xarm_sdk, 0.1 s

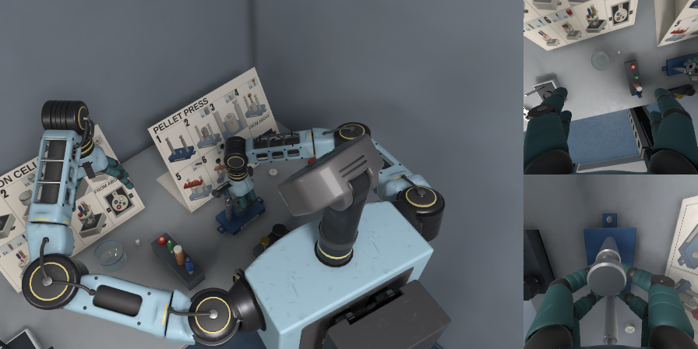R 504 -21 65, 0 0 -100, 97 26 0, 14, tips 20 -14 129, 19 16 130, -19 14 129, -19 -15 129. L 488 334 361, 0 0 -100, 0 -100 0, 112, tips 19 66 131, 19 -66 131, -19 -66 131, -19 66 131. Base. Camera -253 312 1165, 57 -31 -76, -48 -88 0
right.set_servo_cartesian([504.4, -21.3, 65.3, -179.8, 0.1, 105.0])
right.set_gripper_position(106)
right.move_thumb(19.8, -14.3, 128.8)
right.move_index(18.6, 15.9, 129.5)
right.move_middle(-18.6, 14.0, 129.2)
right.move_ring(-18.6, -14.7, 129.0)
left.set_servo_cartesian([487.9, 333.7, 360.9, 179.9, 0.1, 0.0])
left.set_gripper_position(850)
left.move_thumb(18.6, 66.1, 131.0)
left.move_index(18.6, -66.1, 131.0)
left.move_middle(-18.6, -66.1, 131.0)
left.move_ring(-18.6, 66.1, 131.0)
base.move(0.0, 0.0, 0.0)

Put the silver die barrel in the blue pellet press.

right.set_servo_cartesian([504.3, -20.7, 63.1, -179.9, 0.0, 105.0])
right.set_gripper_position(2)
right.move_thumb(17.8, 7.8, 117.7)
right.move_index(21.6, -23.1, 102.5)
right.move_middle(-15.6, -22.0, 105.1)
right.move_ring(-15.6, 22.3, 102.0)
left.set_servo_cartesian([487.7, 333.7, 361.0, 179.9, 0.1, 0.0])
